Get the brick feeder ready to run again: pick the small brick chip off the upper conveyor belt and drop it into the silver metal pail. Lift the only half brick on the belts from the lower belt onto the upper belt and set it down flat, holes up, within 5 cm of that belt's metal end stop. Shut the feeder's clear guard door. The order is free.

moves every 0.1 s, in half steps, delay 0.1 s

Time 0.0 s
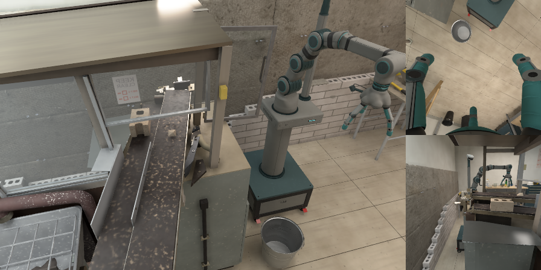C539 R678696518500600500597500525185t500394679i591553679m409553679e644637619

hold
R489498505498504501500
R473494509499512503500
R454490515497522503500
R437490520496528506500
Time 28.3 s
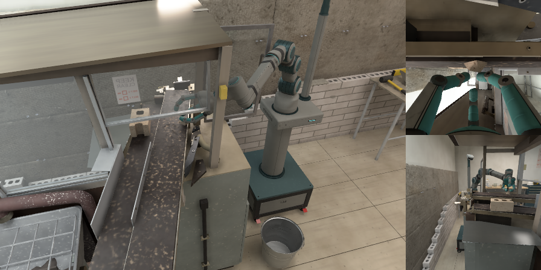C539 R466687524413549500476456413030t500480679i516510679m469518679e595647609

R497518499501500493500
R511506500
R518498501499500498500
R518500501498500496500
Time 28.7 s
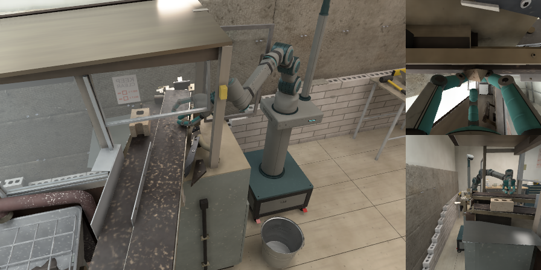C539 R465691524415553500474458413030t500480679i516510679m469518679e594649608

R511498500
R504498500
R500480500501500502500
R502462499502500504500
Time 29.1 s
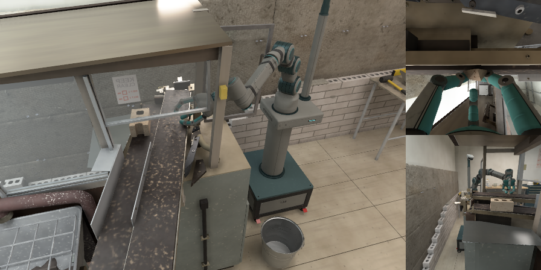C539 R467691524416554500473458414030t500480679i516510679m469518679e595648609

R519466498500498504500
R540480498501498506500
R554490499499500509500
R556500498499500509500
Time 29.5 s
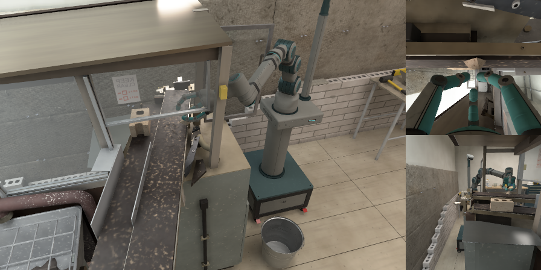C539 R472684524414551499475457413030t500480679i516510679m469518679e598645611

R553512497501500506500
R547524497502500506500
R533538497
R519550498501498502500
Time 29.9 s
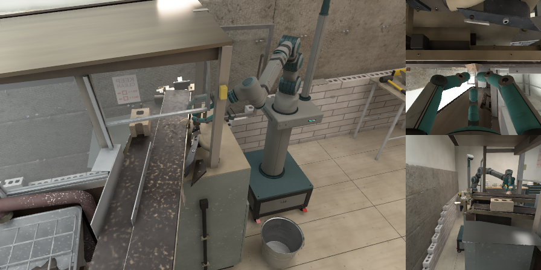C539 R483686523411546499478456413030t500480679i516510679m469519679e604642615

R506550499
R502542499500500500500
R500524500
R500508500
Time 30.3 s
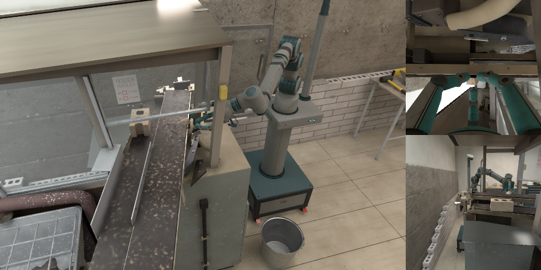C539 R485696523411545499479456413030t500480679i516510679m469519679e604643615

hold
hold
hold
hold
Rt500507500i494496500m490505500
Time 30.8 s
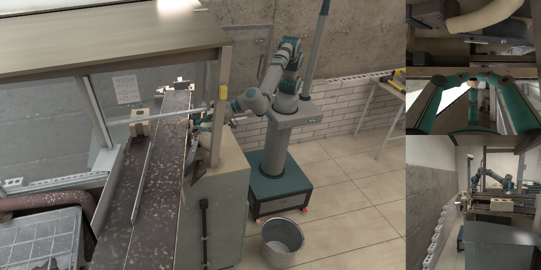C539 R485698523411545499479456413030t500480679i516510679m469519679e604643614

hold
Rt500506500i495497500m491505500
hold
hold
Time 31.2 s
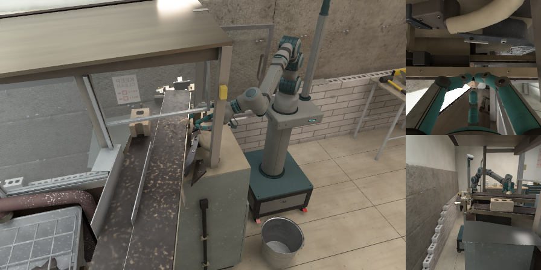C539 R485698523411545499479456413029t500487679i511506679m460523679e604643614

hold
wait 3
R491500499
R480500500
R476500499
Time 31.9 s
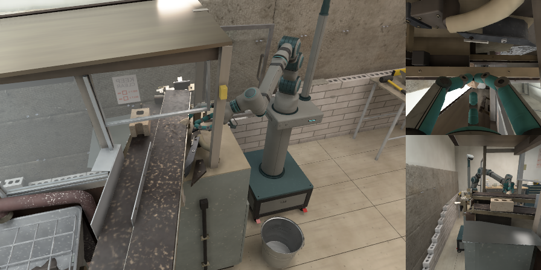C539 R484698523411545499479456413029t500488679i511506679m458524679e604643614

R478500500
R478498500
R480498500
R487502499
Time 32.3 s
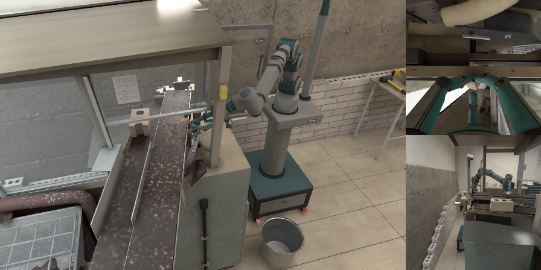C539 R479697523411545499479456413029t500488679i511506679m458524679e601645613

R496500500
hold
hold
Rm504498501
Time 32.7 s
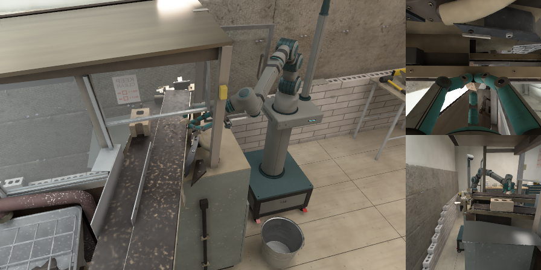C539 R478697523411545499479456413029t500488679i511506679m458524679e601645612

Rm503498501
hold
Rm503498501
Rm503498501
hold
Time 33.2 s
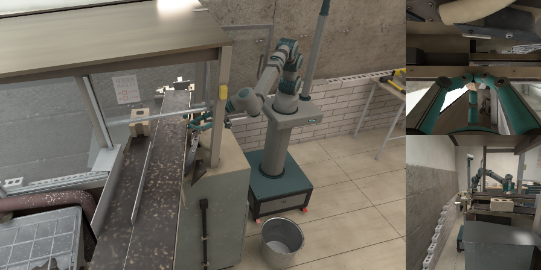C539 R478697523411545499479456413027t500488679i511506679m461522680e601645612

Rm503498501
Rm503498501
Rm503498501
Rm503498501
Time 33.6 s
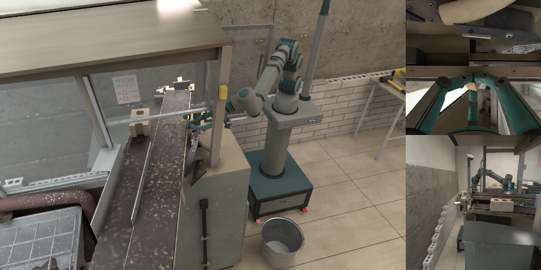C539 R478697523411545499479456413024t500488679i511506679m465520682e601645612

Rm503498501
Rm503498501
Rm503498501
Rm503499501
Rm503499501
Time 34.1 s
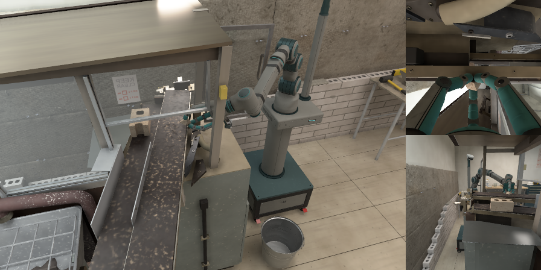C539 R478697523411545499479456413022t500488679i511506679m468518684e601645612

hold
Rm504498500
Rm505498500
Rm504498499
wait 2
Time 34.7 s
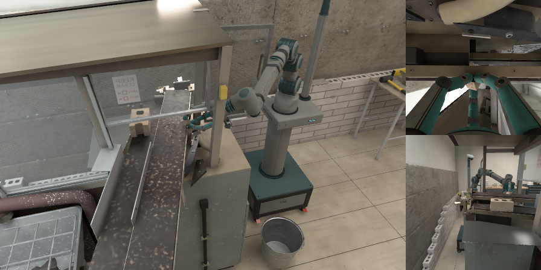C539 R478697523411545499479456413021t500488679i511506679m470518685e601645612

hold
R500500500
R500498500
hold
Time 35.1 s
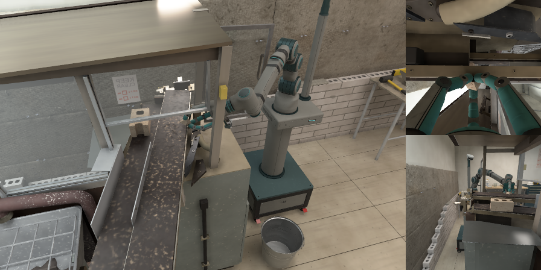C539 R478697523411545499479456413021t500488679i511506679m470518685e601645612

R500498500
R500496500
hold
R500496500m503498500
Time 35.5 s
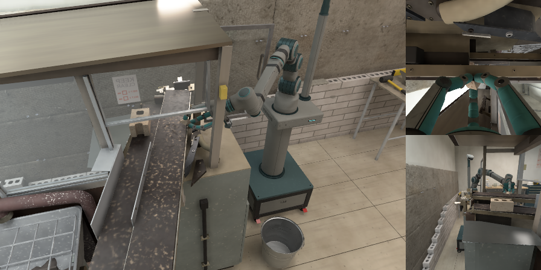C539 R478697523411545499479456413020t500488679i511506679m471518685e601645612

R500494500i499500500
R500494500i498500499m503498499
R500492500m503498499
R500492500i497500498m503498499
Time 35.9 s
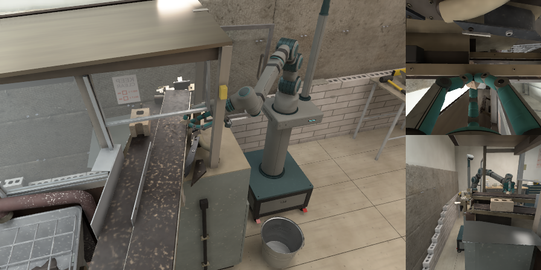C539 R478696523411545499479456413019t500487679i511506679m472517685e601645612

R500492500t500501500
R500494500i498501499
Rt500502499
R500498500
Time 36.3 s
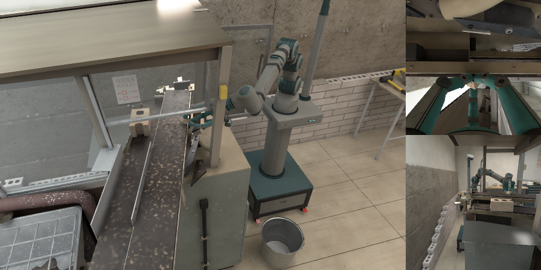C539 R478695523411545499479456413018t500488679i510506678m472516685e601645612

hold
hold
Ri500499500m516490493
R501498502t500505498i495496497m522487490
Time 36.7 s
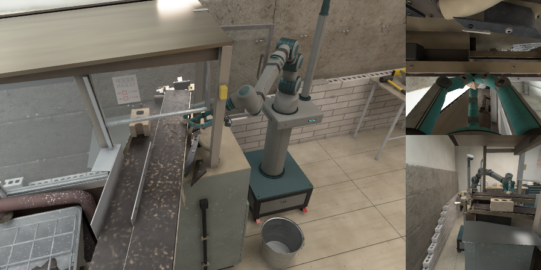C539 R478695523411545499479456413018t500488679i510507678m472516685e601645612

Rt500509495i490494493m525486487
R500498500i488495493m522487488
Rt500509495i491498495m519488490
R500496500t500507496
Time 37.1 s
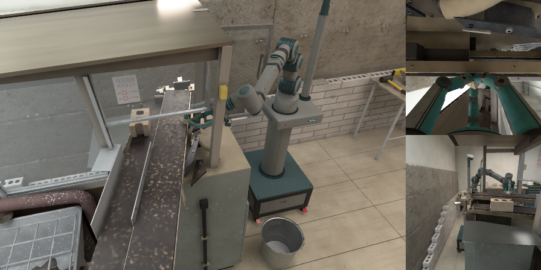C539 R478694523411545499479456413015t500488679i510504677m475516684e601645613

R500494500m519487491
R500494500
R500494500
R500492500t500508496i491499496m518486490
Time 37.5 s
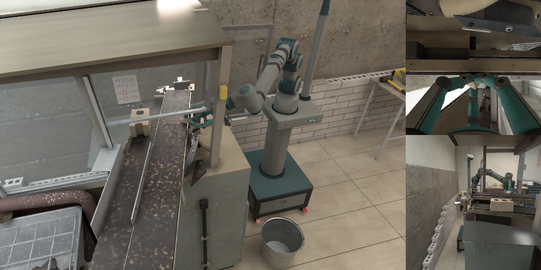C539 R478693523411545499479456413015t500488678i510504677m475515684e601645613

R500490500
R500490500
R500488500
R500488500
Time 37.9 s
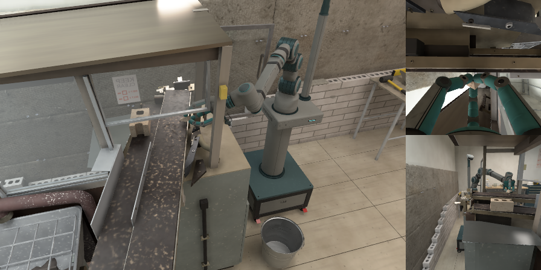C539 R478691523411545499479456413015t500488678i510505677m474514684e601644613

R500488500
R500492500
hold
R500498500
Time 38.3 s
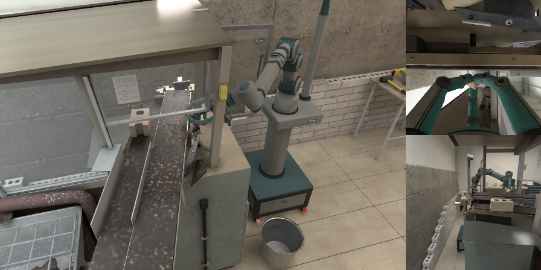C539 R478689523411545499479456413015t500488678i510505677m474514684e601644613

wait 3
R523496508499498498500
R547492519499494494500
R570488527500490489500
R585492531502486484500t501509495i490497495m521486489
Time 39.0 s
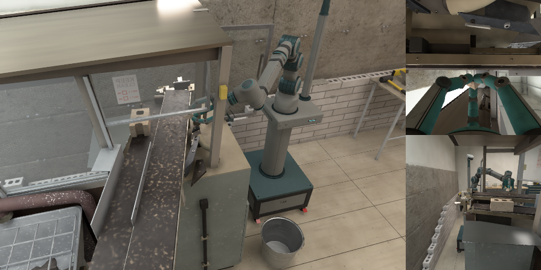C539 R483688525412547497480456412015t500488678i510505677m474514684e605641617

R596494531502482480500t501510495i488497494m522485488
R599496527503478477500t501511495m523485488
R596498526505474476500t501511495
R592502522507472475500t501510494
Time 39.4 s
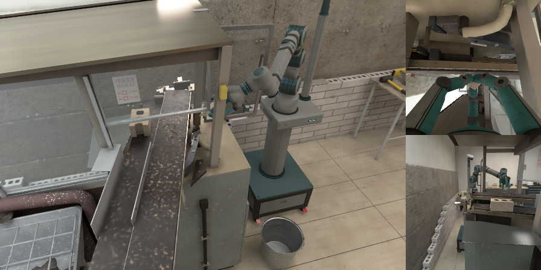C539 R503688531420558486487459410014t500489678i509505677m474514684e616634633

R592508517508472477500t501510494i488496493m523484487
R593514510508472477500t501510494
R594520506508470479500t501510495
R594530501511470480500t501510495
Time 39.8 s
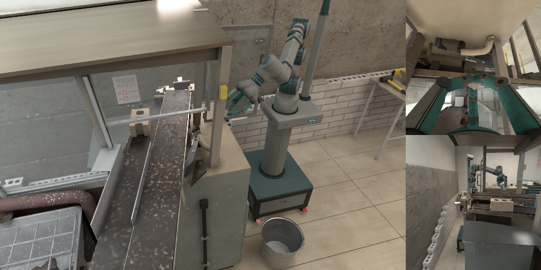C539 R524689534434570473501464407014t500490678i508505677m474514684e623630647

R594534497511470480500t501510495
R595538492511468480500t501510495i489497494
R596540491512468482500t501510495
R597542489514468483500t501510495m524484487
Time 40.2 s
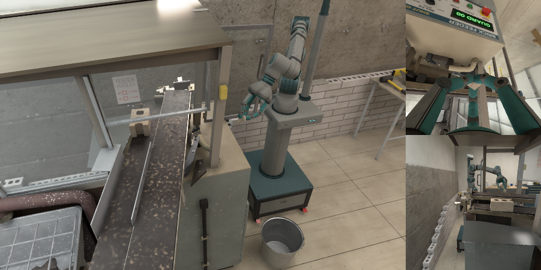C539 R545697533451580465518470406014t500490678i508505677m474514684e626630655

R596544490515468485500t501509495
R592548491513470486500t501509495
R583560491512472486500t501510495
R577572491511472489500t502509495
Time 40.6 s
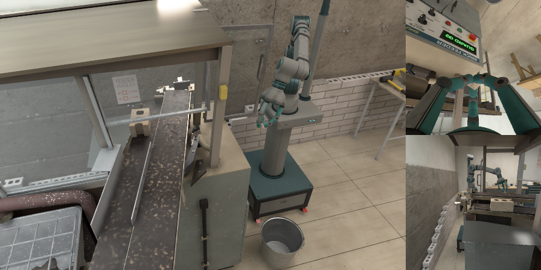C539 R567707531468588464537477410014t500490678i508505677m474514684e626630656

R568582491509474492500t502509495
R560586492508478494500t502510495
R555592492508480494500t502509495
R555590492508480494500t502509495
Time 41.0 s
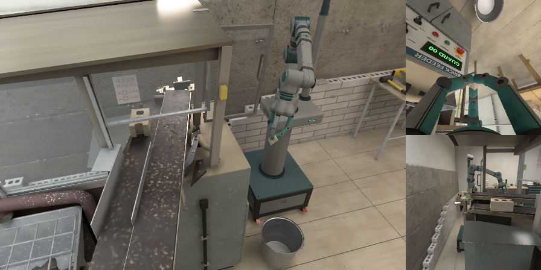C539 R582724529479592466551481416014t500490678i508505677m473514684e626630653

R554590494507478495500t502510495
R553590492507478495500t502510495
R553590492507480495500t502509495
R555590492507480495500t502509495
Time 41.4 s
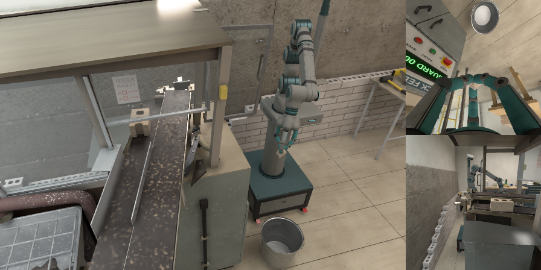C539 R594744528487594469564484425014t500490678i508505677m473514684e625632644

R554588494507480497500t502510495
R553588492507480497500t502509495
R555590492507480497500t502509495
R553590492506480498500t502510495
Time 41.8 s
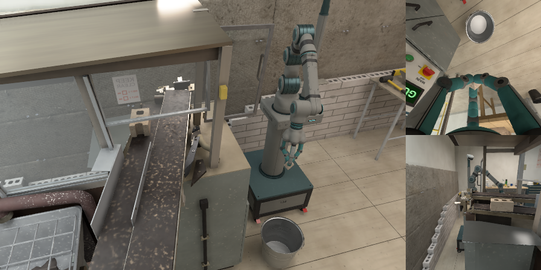C539 R606764526493596473574487434014t500490678i508505677m473514684e626635631

R550592494506480498500t502510495
R543594493506482498500t502509495e513530425
R533600495506488498500t502509494m524485487
R522602495506492498500t502510494
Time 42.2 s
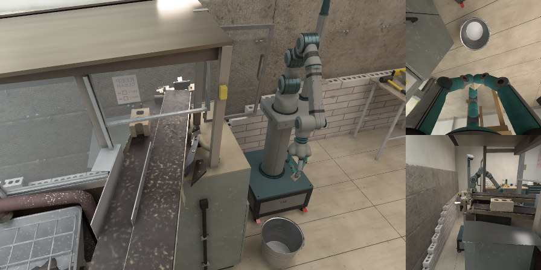C539 R617785525498598478583489445014t500490678i508505677m473514684e629641616

R511604495504496498500t502510495
R502604495502498499500t502509495
R500604496502500499500t502509495
R498606496502500499500t502509495
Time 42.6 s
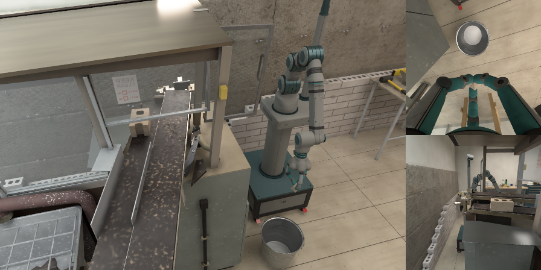C539 R620808524499598482585491447014t500490678i508505677m474514684e631652599

R498606496502500499500t502509495
R498606496502500499500t502509495
R498604496503500501500t502509495
R498604496503502501500t502509495
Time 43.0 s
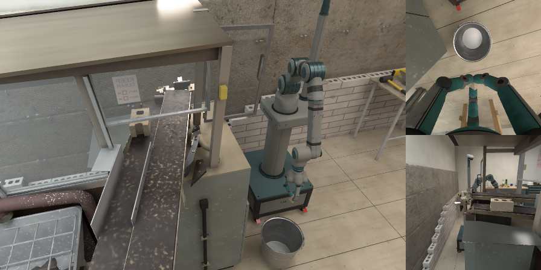C539 R620831523500599485585492447014t500490678i508505677m474514684e633668585

R500604496502502499500t502509495
R498606496502500499500t502509495
R498606494502500499500t502509495
R498604496502500499500t502509495
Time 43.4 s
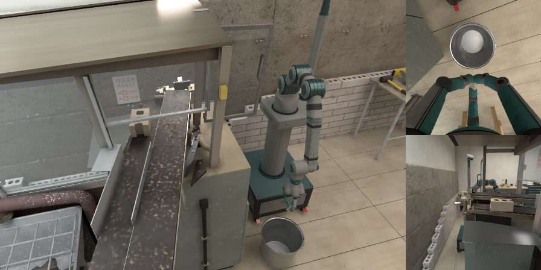C539 R620855522500599488584494447014t500490678i508505677m474514684e633688575

R500604496502500499500t502509495
R498604496502500499500t502509495
R498604496503500501500t502509495
R500604496503500501500t502509495
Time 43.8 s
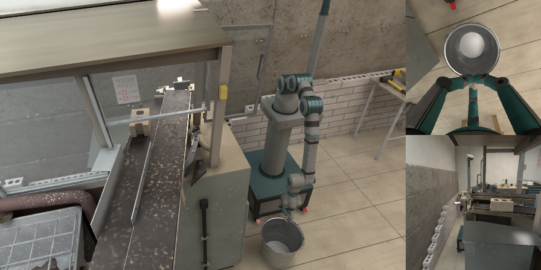C539 R620878522500600491584495447013t500490678i508505677m474514684e634710569

R500598496502500499500t502509495
R498586496502500499500t502509495
R498568494t502509495
R499550498500500500500t502509495
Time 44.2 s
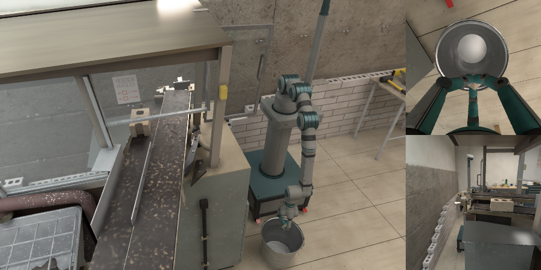C539 R620900521500600495584497447013t500490678i508505677m474514684e634732569

R499526498t502509495
Rt502509495
Rt502508496i491498495m522486489
Rt501506497i493499496m520487490
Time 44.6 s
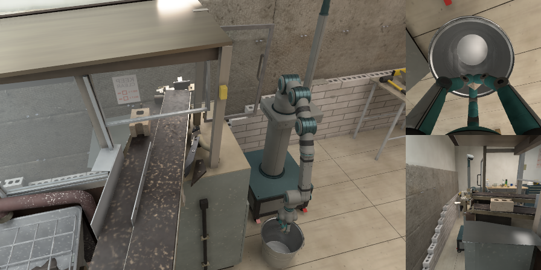C539 R620906520500600495584497447013t500490678i508505677m474514684e633740570

Rt501505498i494500497m515490493
Rt500502499i498500499m505497498
Rt500499500i501500500m499500500
Rt500497500i503501500m498501500
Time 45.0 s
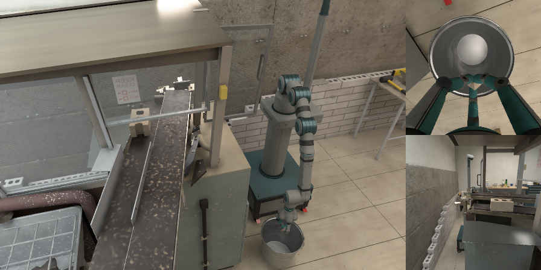C539 R620906521500600495584497447015t500490678i508505677m473515684e633740570

Rt500495500i504502500m497502499
Rt500481500i517510501m492505496
Rt500475500i525515501m487508495
Rt500476500i522513501m493505496
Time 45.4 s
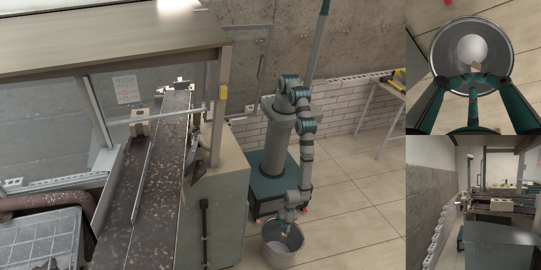C539 R620906520500600494584497447026t500482678i514508677m469517683e633740570

Rt500487501
Rm502500500
Rm502499500
Rt500499500
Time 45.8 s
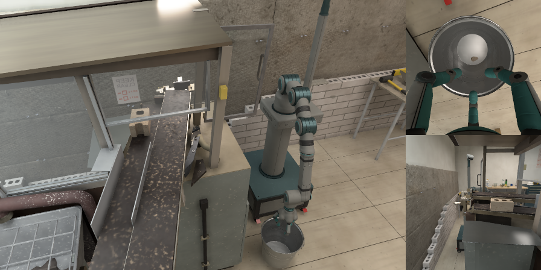C539 R620906521500600495584497447064t500459679i535520678m462522679e633740570

hold
hold
R501476502t500512500i490495501m511493500
R499448503497500499500
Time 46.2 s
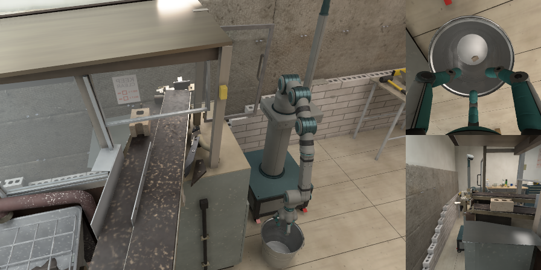C539 R620906521500600495584497447064t500458679i536521678m464521679e633740570

R498420501t500513500i490494500m512493500
R496404506498500501500t500513499i488493499m512493499
R496392502498500501500t500512500i489493500m512493500
R498390505498500501500t500508500i490494500m506497499
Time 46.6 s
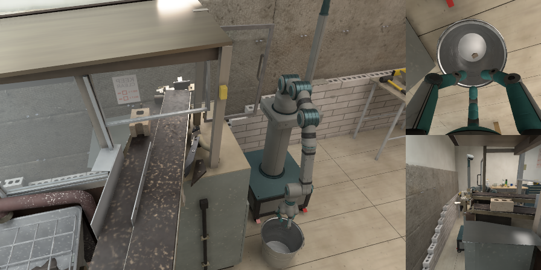C539 R620891521500600492584496447035t500474679i524514679m477513679e633722568

R498390505498500501500t500505500i495497499m505497499
R496390506498500501500t500503499i495498498m505497498
R495388504498500501500t500509495i489494493m513493493
R495388504498500501500t500503498i496498498m503498498
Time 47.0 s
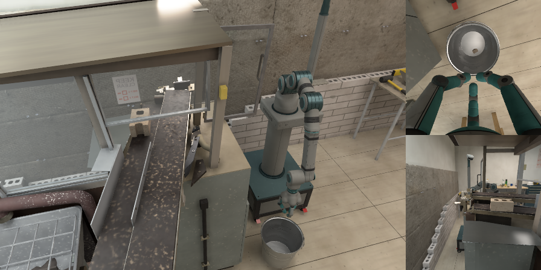C539 R619866522500599489585494447015t500483679i515509678m485508678e633699572

R495390504t500507497i492495495m507496495
R495390504497500499500t500509496i488493493m510494493
R497388503t500510495i487492492m512493492
R498388505498502501500t500494503i507504504m493504504
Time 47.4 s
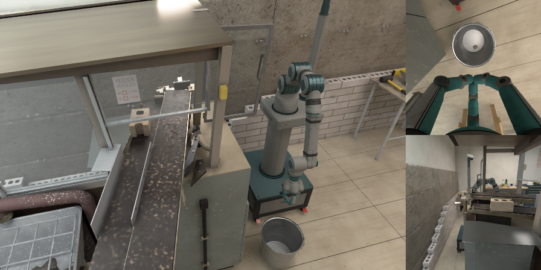C539 R618842523500599486585493447000t500490675i508504674m492504674e632677580

R497388503i507504505m494504505
R495388504498500501500t500494503i506504504
R495388504
R494388507498500501500
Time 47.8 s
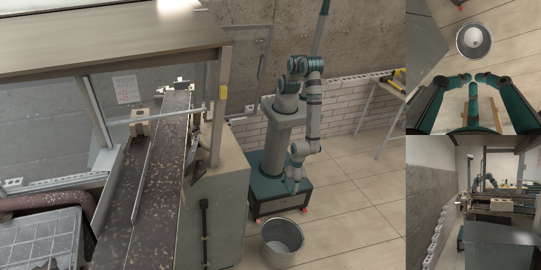C539 R617818524499599483584491447011t500485678i513507679m487507678e630659594

R491388508497502499500
R486390508496504500500
R483390512496506502500
R482390514496506502500
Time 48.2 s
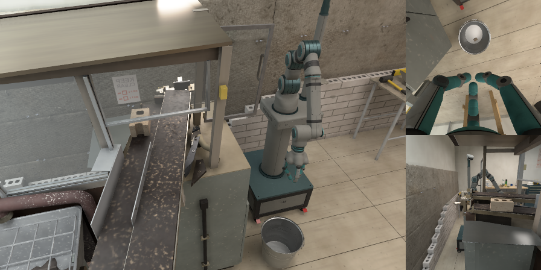C539 R615794526499598480584489446012t500484679i514508679m486508679e629645611

R480390515496506502500
R480390515496506502500
R481390512496506502500
R481390512494506501500
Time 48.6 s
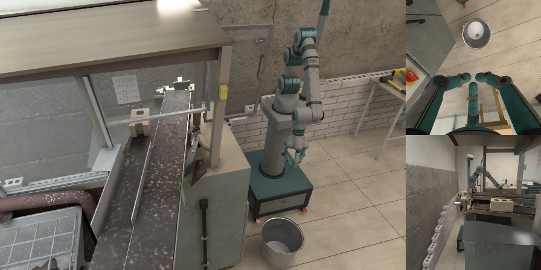C539 R611770529497597476581488443012t500484679i514508679m486508679e627635630

R480390515494506501500
R480390515496506502500
R481390512496506502500
R481390512496506502500
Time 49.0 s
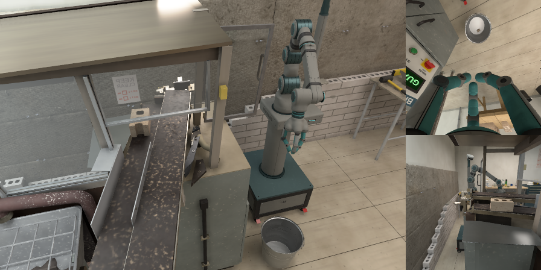C539 R607746532496596471579485440012t500484679i514508679m486508679e626631648

R480390515496506502500
R480388515494506501500
R481388512494506501500
R480390513496506502500
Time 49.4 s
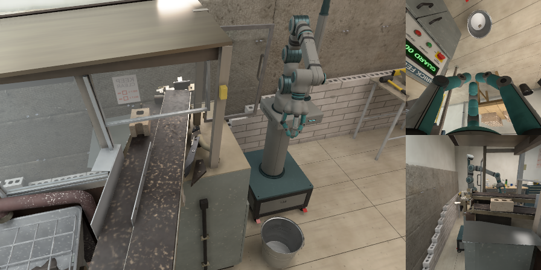C539 R603722535494594466576483438012t500484679i514508679m486508679e626630661

R477392517496508502500
R471392519494510502500
R463396520494510502500
R457400523496512502500
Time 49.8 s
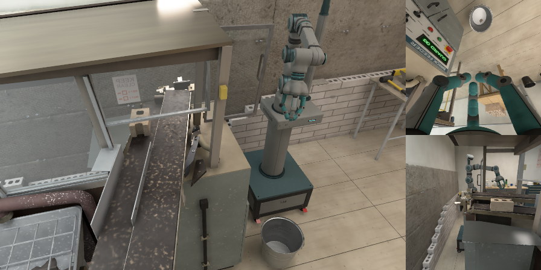C539 R598699539491592463573481434013t500484679i514508679m486508679e627631670

R456402525496514502500
R455404526494514502500
R453402527494514502500
R453402527494512502500
